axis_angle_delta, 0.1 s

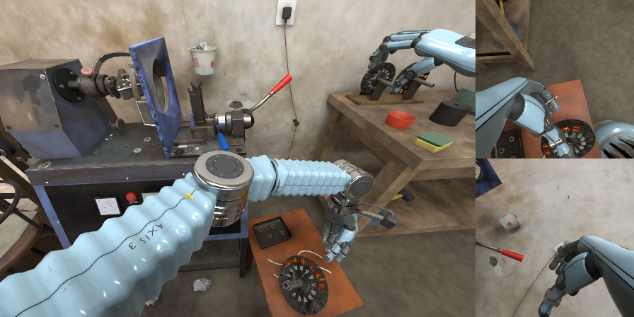R 620 -430 1112, 59 0 -80, 72 45 53, 70, tips 16 46 128, 25 132 128, 7 133 127, -11 133 122, -27 136 106. L 337 -283 721, -55 53 -64, -24 64 73, 70, tips 16 -46 128, 25 -132 127, 7 -132 127, -11 -133 123, -28 -135 107. Camera 177 -7 1227, 76 -6 -65, -7 -100 0

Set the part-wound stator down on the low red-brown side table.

done
